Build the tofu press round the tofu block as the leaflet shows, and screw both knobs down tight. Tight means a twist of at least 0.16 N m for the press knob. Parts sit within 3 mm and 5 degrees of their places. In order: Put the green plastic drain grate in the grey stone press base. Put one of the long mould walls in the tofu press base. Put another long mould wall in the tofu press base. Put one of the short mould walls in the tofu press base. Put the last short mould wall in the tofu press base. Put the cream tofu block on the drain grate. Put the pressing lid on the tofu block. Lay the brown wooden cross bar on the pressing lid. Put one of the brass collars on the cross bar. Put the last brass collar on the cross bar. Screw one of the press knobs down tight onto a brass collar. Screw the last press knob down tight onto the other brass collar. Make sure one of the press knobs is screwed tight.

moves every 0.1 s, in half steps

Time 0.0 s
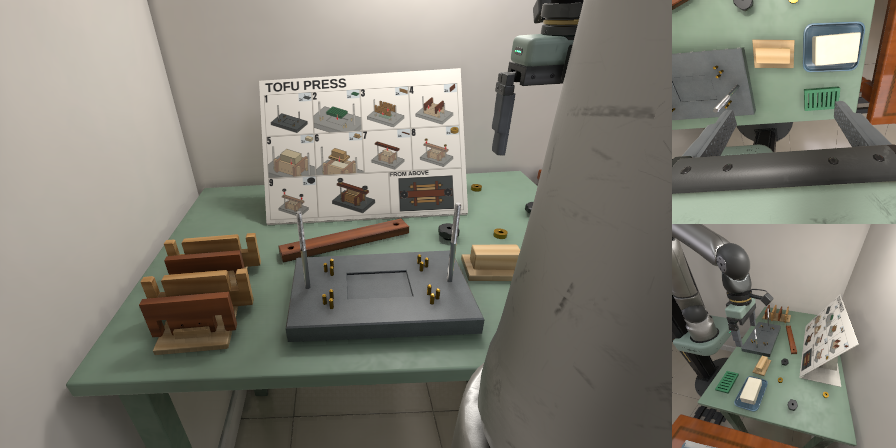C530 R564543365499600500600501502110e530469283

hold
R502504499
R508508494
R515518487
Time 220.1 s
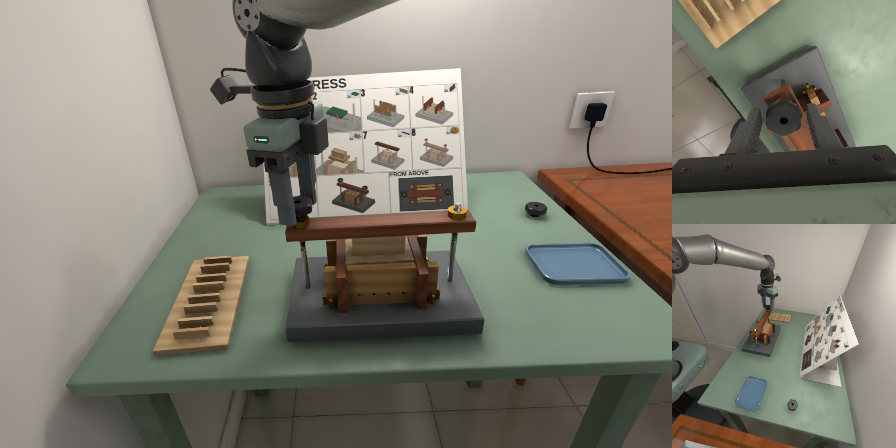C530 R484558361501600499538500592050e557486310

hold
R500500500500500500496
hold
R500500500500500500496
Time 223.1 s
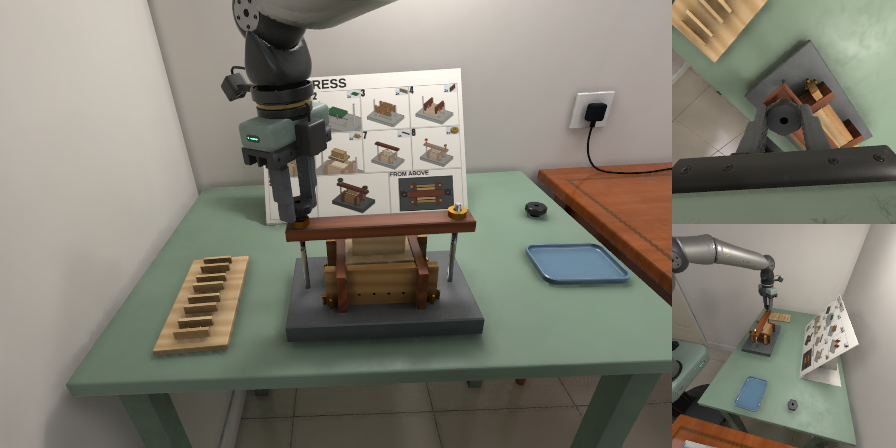C530 R484558361500600499561500579035e556486309

R500500500500552500500
R500500500500534500500
R500500500500528500500
R500500500500526500500
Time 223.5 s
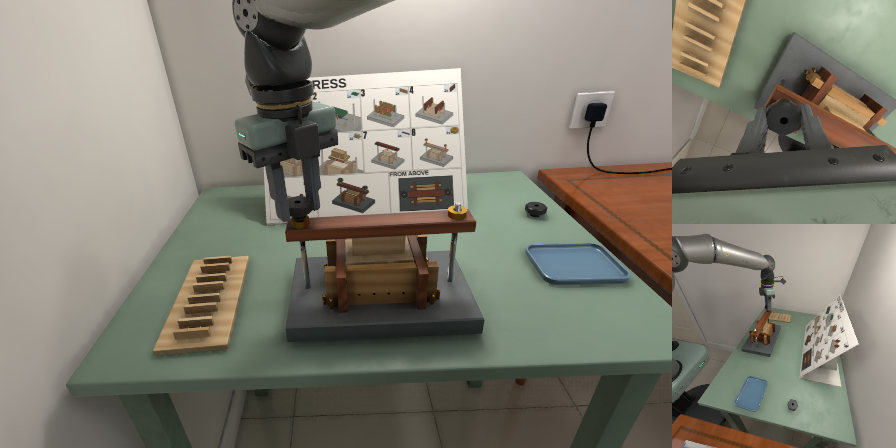C530 R484558361500600499583500556035e555486308

R500500500500526500500
R500500500500526500500
R500500500500524500500
R500500500500524500500
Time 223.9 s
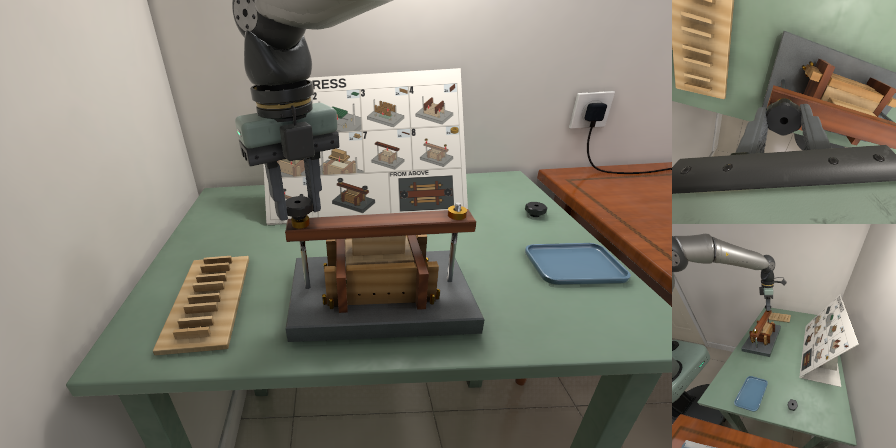C530 R484558361500600499592500538035e554486307

R500500500500526500500
R500500500500526500500
R500500500500526500500
R500500500500526500500
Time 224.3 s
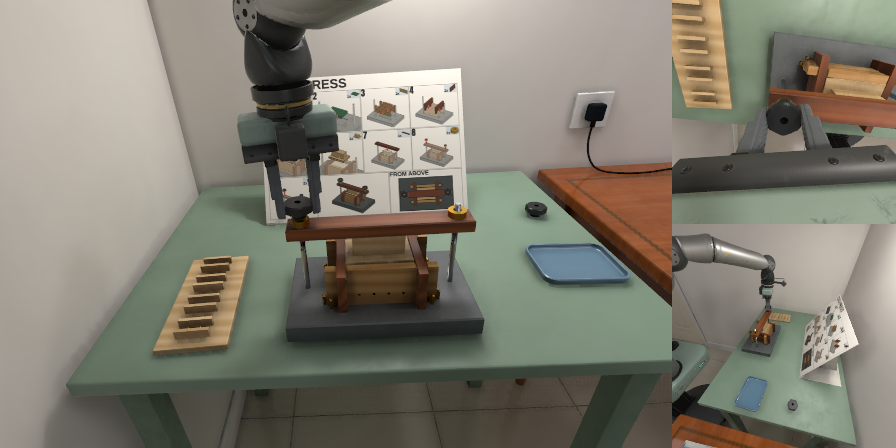C530 R484558360500600499598500519035e553486306

R500500500500526500500
R500500500500526500500
R500500500500524500500
R500500500500524500500
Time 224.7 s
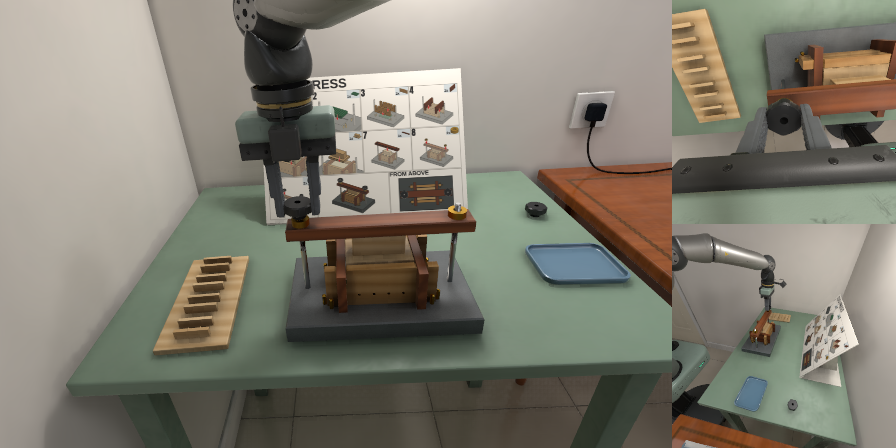C530 R484558360500600499600500499035e553486305

R500500500500526500500
R500500500500532500500
R500500500500550500500
R500500500500568500500
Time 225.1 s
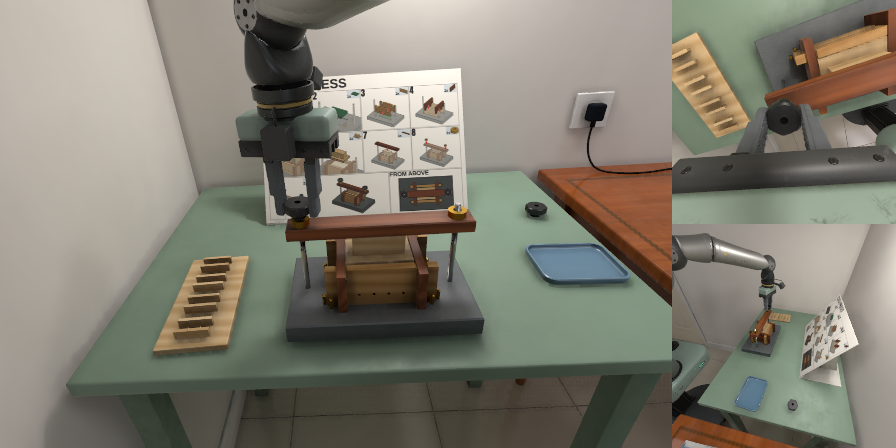C530 R484558360499600499596500471035e552486304

R500500500500576500500
R500500500500576498500
R500500500500576498500
R500500500500578500500
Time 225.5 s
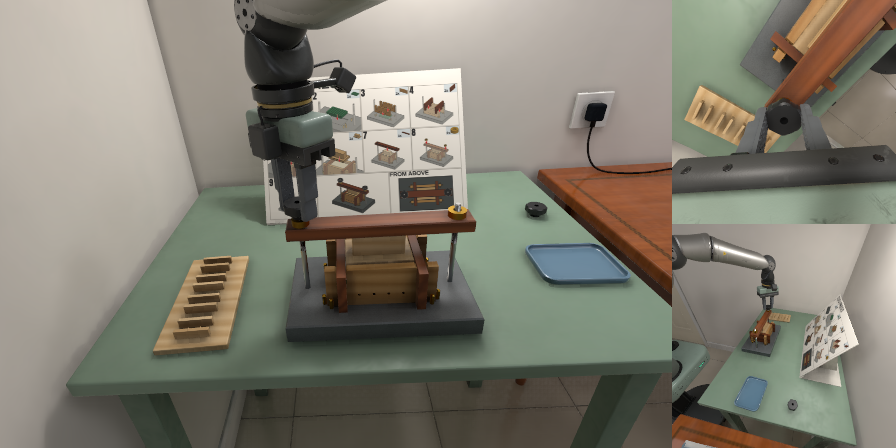C530 R483558360499600500564500423035e550486302

R500500500500578500500
R500500500500576498500
R500500500500576500500
R500500500500578500500
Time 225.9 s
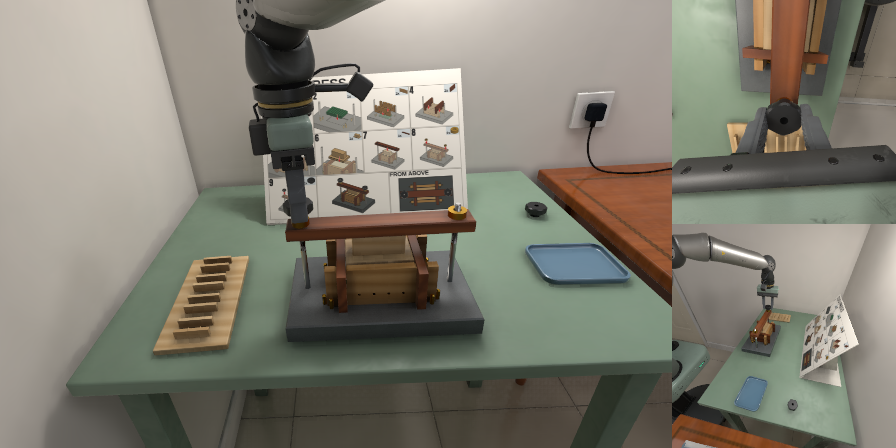C530 R483558360499600500509500400035e548486300

R502500500500578498500
R500500500500570498500
R500500500500540500500
R500500500500512500500
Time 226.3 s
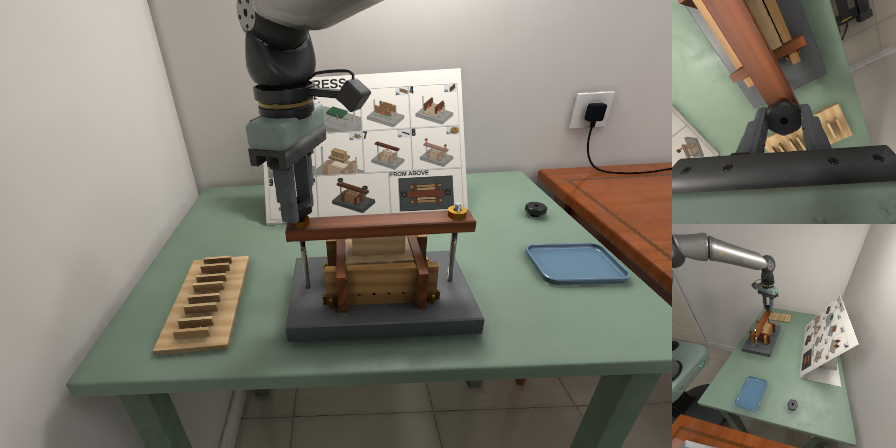C530 R483558360500600501463500407035e546486298

hold
hold
R500500500500500500519
hold
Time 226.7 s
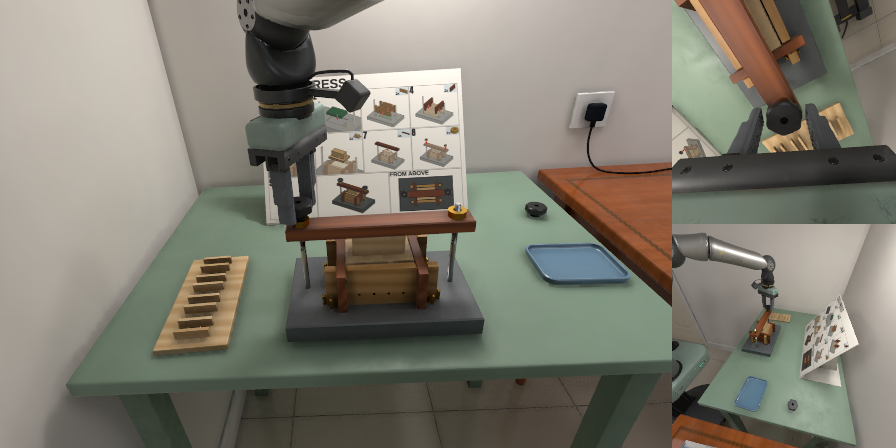C530 R483558360500600501462500408054e546486298

hold
hold
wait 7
R502500500500484500496
R502500500500464500500
